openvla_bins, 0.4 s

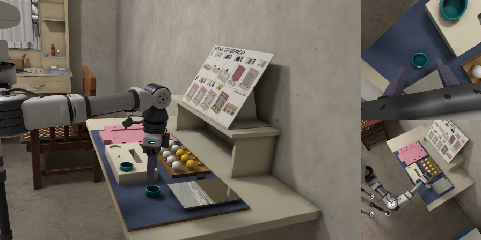R -85 147 913, -8 96 28, 3 -28 96, 60. Base. Camera 501, 7 -96 -28

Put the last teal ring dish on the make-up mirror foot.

131 145 129 128 128 128 139 128 128 128
